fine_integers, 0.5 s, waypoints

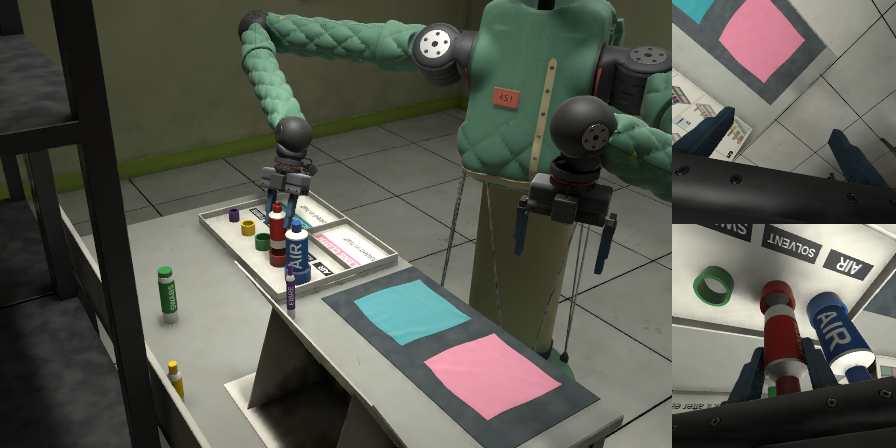R 535 -464 128, 40 0 -92, 0 100 0, 41. L 783 203 348, 0 0 -100, 0 100 0, 110. Base. Camera 1736 300 871, -79 -40 -47, -46 89 1
53519,-46384,12819,6,27336,27,4125,78319,20326,34808,7,-31399,-35,11000,0,0,0

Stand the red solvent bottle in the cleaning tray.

53223,-46192,12465,-10,27355,39,3741,78333,20290,34797,2,-31407,-23,11000,-5,-3,-1
